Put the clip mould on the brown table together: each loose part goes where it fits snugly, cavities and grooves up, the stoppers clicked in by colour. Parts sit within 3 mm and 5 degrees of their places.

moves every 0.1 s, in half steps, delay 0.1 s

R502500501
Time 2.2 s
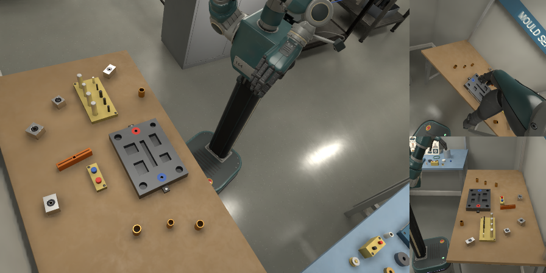C554 R583639400501600499433500426096t515488623i521606624m504606625r487607622l472604602e527581459

hold
Ri501500500r500489501l500498501
R504500501i502500500m501500500r500458494l502476507
Rm502500500r502436467l506446496
Rr503447447l507438468
Ri501500500r502475452l504460454
hold
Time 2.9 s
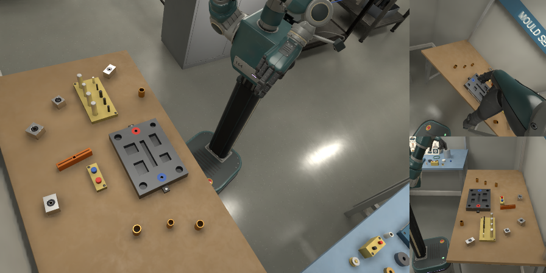C554 R583639400501600499432500426096t515488623i523606624m506606625r489544593l477552599e528581459

Rl501500485
Rr500500498l501500497
Rl501500498
R506502500500502496500
R511508498500504489500r500500499l500500498
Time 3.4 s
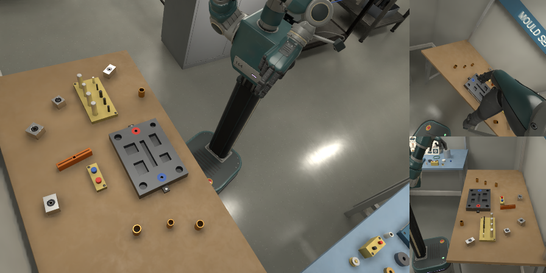C554 R583639400501600499432500426096t515488623i524605624m506606625r490540567l479539562e528581459

R519514496501506481500l500500498e493506495
R526518495502508473500e491506496
R533520493503512465500e486510492
R540520492504516456500e483514489
R546520492506522451500e481516488
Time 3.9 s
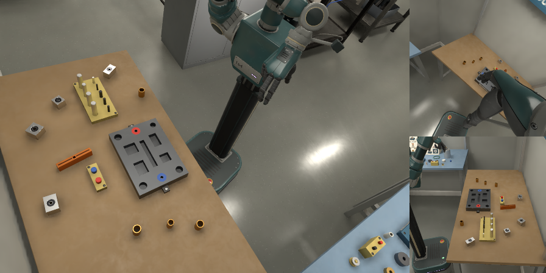C554 R591644398529596500429521433096t515488623i524605624m506606625r490540566l478539560e524583457

R551516489509528443500e477518487
R556512487512532436500e473522486
R558504483516538431500e471524487
R559496480520544426500e470528484
R557486473524550419500e468530483
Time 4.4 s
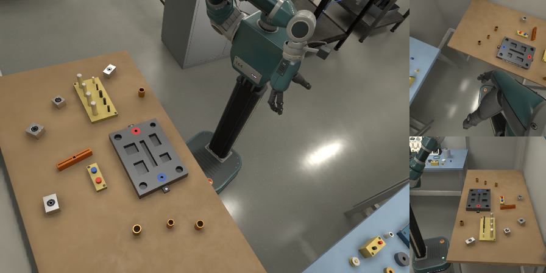C554 R607645394576564493439569461096t515488623i524605624m506606625r490540566l478539560e518589453

R550478465530556415500e465534485
R538470457537562414500e463536484
R527462446542566411500e463540484
R510460433548568407500e463542484
R492462424553570405500
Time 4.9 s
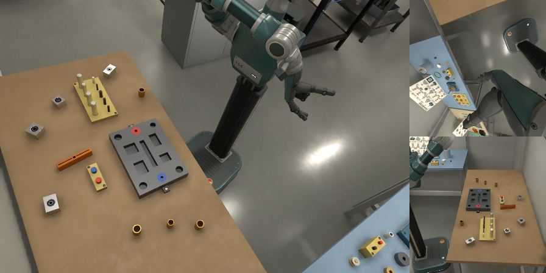C554 R616636381591509459494600507096t515488623i524605624m506606625r490540566l478539560e512596449

R470466416559572402500
R449474410561572401500
R429488406564572400500
R412504406562570399500
R398518408560570399500e467560485
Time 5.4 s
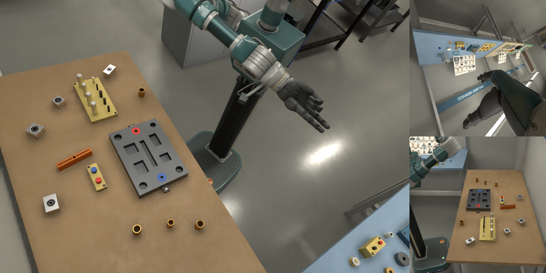C554 R602628356538485409583550526096t515488623i524605624m506606625r490540566l478539560e503607446

R389532410556570399500e474560484
R383544419551570400500e477564483
R383552425546570402500e481572478
R389556432540570406500e487578472
R398566442538570412500e496586466
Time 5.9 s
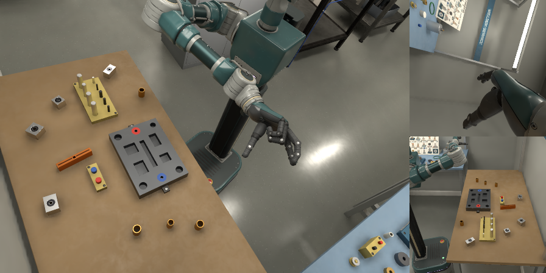C554 R568641334479527406587462470096t515488623i524605624m506606625r490540566l478539560e496623442

R407580458540568419500e501586468
R417594475541564426500e504584474
R430604493543560433500e506576479
R443610508544556440500e510576480
R458608520545552449500e511568483
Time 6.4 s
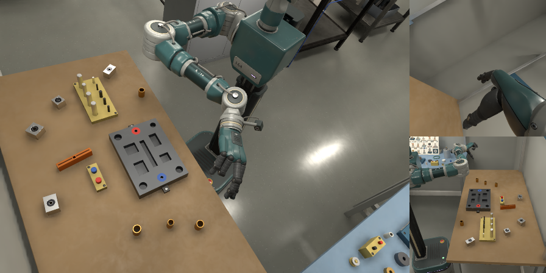C554 R545667328470577443516446418096t515488623i524605624m506606625r490540566l478539560e496644435

R474602529543546454500e514560486
R485592533540540462500e512556492
R493580536536532469500
R499568536533526474500
R502554533528522478500
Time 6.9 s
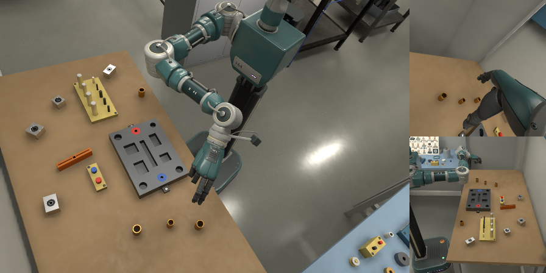C554 R540693337490598484468482407096t515488623i524605624m506606625r490540566l478539560e499660432

R505538527521516484500
R504526519515512489500e508520497
R503514510508506495500e508518497
R502506505504502500500e506508496
Re500500500
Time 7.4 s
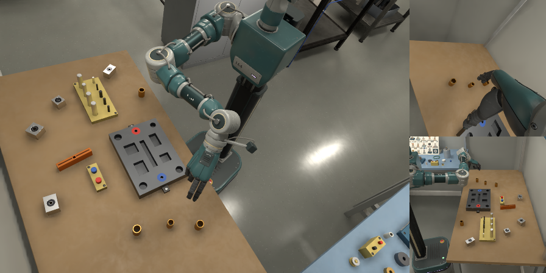C554 R540701343500600500456500410096t515488623i524605624m506606625r490540566l478539560e501666431

R504498501500500500500
hold
R503500499t500503501i500494501m500497500
R496502494t500508501i500489501m500492500
R490506486500498500500t500512501i500486501m500488500
R479520471500496500500t500512501i500488500m500488500
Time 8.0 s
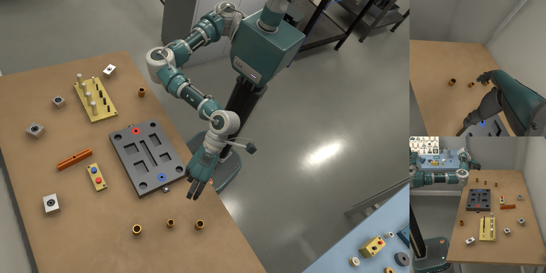C554 R540701342500600500457500410091t515493624i524597626m506601625r490540566l478539560e501666431

R468538454500494500500t500512500i500489500m500488500
R458552441500492500500t500512500i500489500m500488500
R453560433498490499500t500511500i500489500m500488500e523512483
R453566433497490501500t500512500i500489500m500488500e528500478
R454568440497492501500t500510500i500495500m500488500e535506475
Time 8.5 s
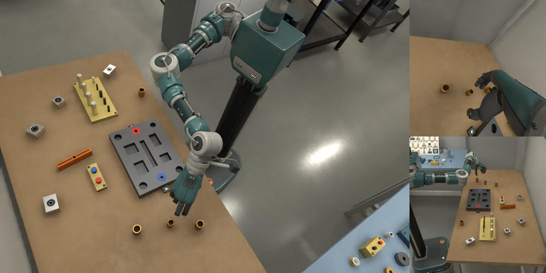C554 R529714328501600501463501407055t515511625i524579626m506582625r490540566l478539560e505669428

R466562455497494501500t500509500i500495500m500495500e536516477
R477558470497494501500t500503500i500497500m501495500
R490544486t500503500
R497530497t500503499i500497499m500497499l501500499
R502514501t501511498i500494499m500494499r500501498l501500497
